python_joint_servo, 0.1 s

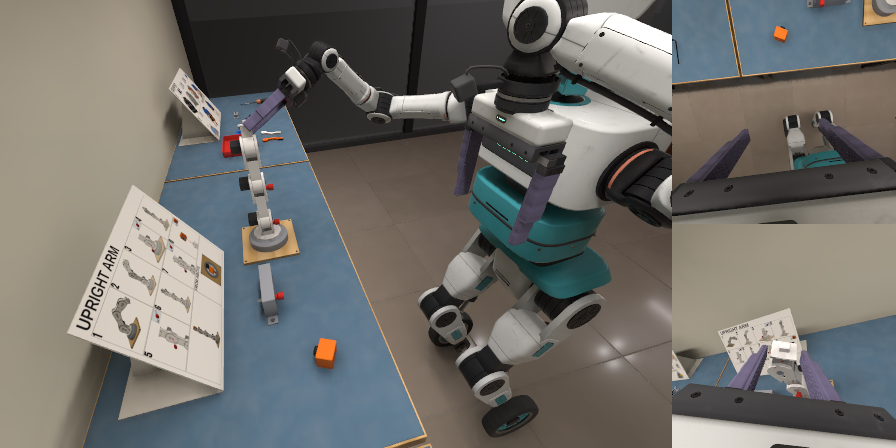R joints 69 51 -34 93 63 -70 46, 673 -304 353, 83 26 -49, -3 -86 -51, 60. L joints 131 43 -90 108 -52 105 -109, 342 171 341, 0 0 -100, 0 -100 0, 128. Torso joints 306. Base. Camera 690 511 654, -21 -76 -62, -96 29 -3
right.servo_j([1.210, 0.885, -0.589, 1.624, 1.108, -1.226, 0.810])
right.gripper.move(0.060)
left.servo_j([2.283, 0.743, -1.575, 1.887, -0.907, 1.841, -1.905])
left.gripper.move(0.128)
torso.move(0.306)
base.move(0.000, 0.000, 0.000)

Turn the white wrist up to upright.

right.gripper.move(0.020)
